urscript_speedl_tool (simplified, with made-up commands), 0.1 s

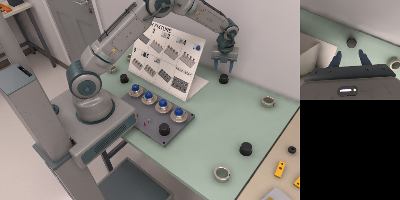R 259 755 977, 2 99 12, 95 2 -31, 55. Base. Camera 850, -8 68 73, 99 12 0

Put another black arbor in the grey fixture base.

speedl(in_tool([0.017, 0.016, 0.115, -0.02, 0.04, -0.12]), a=5)
rq_move(128)
set_base([0.000, 0.000, 0.00])
